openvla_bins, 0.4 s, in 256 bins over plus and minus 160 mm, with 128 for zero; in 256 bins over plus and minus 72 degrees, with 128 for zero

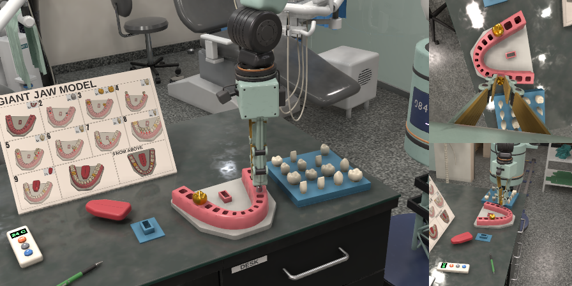R 104 70 1176, 7 89 44, -5 -44 90, 20. Base. Camera 689, -6 -89 -45

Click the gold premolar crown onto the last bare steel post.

128 135 131 128 128 128 0 128 128 128
